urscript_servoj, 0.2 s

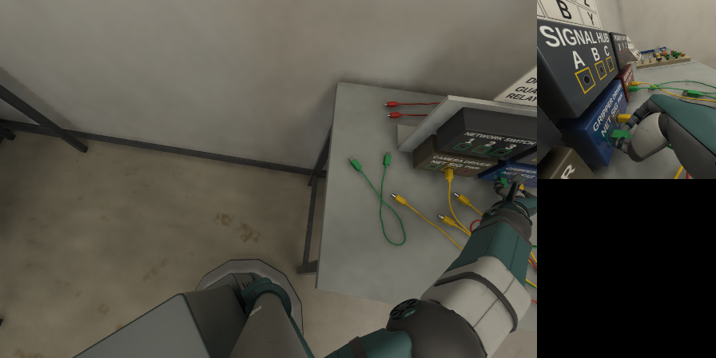R joints -90 68 53 1 68, 19 850 49, -56 55 -62, 73 68 -6, 1, tips 14 36 122, 16 60 123, 7 45 63. Torso joints 598. Base. Head 149 69. Camera -107 201 674, -31 19 -93, 51 86 0
servoj([-1.5764, 1.1900, 0.9208, 0.0192, 1.1811])
rq_move(251)
set_thumb([0.014, 0.036, 0.122])
set_index([0.016, 0.060, 0.123])
set_middle([0.007, 0.045, 0.063])
set_torso([0.598])
set_base([0.000, 0.000, 0.0000])
set_head([2.6022, 1.1997])

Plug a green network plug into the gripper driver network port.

servoj([-1.5837, 1.2081, 0.8844, 0.0406, 1.1950])
rq_move(255)
set_thumb([0.021, 0.066, 0.107])
set_index([0.023, 0.029, 0.107])
set_base([0.000, 0.000, 0.0001])
